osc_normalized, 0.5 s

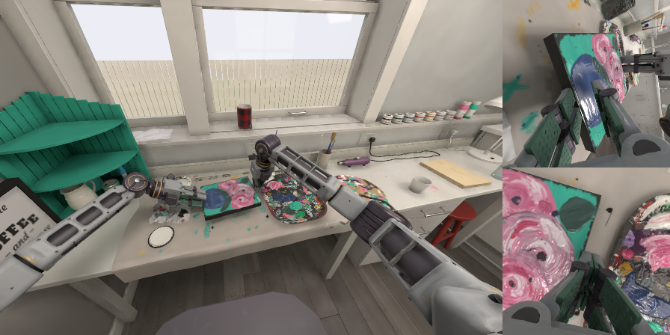R 680 -143 83, 15 13 -98, 17 -98 -11, 0. L 645 108 91, 13 -84 -53, 8 -53 85, 27. Camera 115 -15 598, 81 -15 -57, -18 -98 0

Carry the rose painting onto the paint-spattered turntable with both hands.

[-0.021, -0.232, 0.009, -0.007, 0.006, 0.015, 1.00, -0.046, -0.227, 0.003, -0.006, -0.006, 0.024, 0.56]
